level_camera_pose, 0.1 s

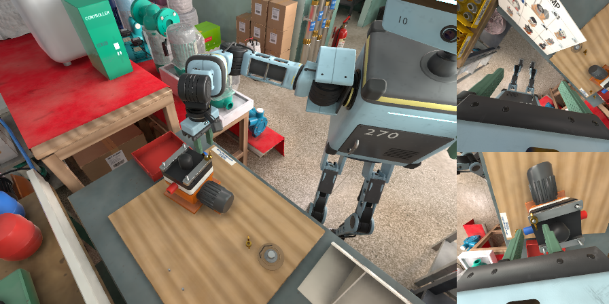R -95 543 525, 0 100 -1, -62 0 -78, 38. L 414 293 242, 0 100 0, -96 0 28, 110. Base. Camera 772, -3 74 67, 100 3 0
R476636381500600499438500422038 L603573310500600500404500528110 B500500500

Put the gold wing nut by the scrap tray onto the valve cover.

R472633392500600499429500430033
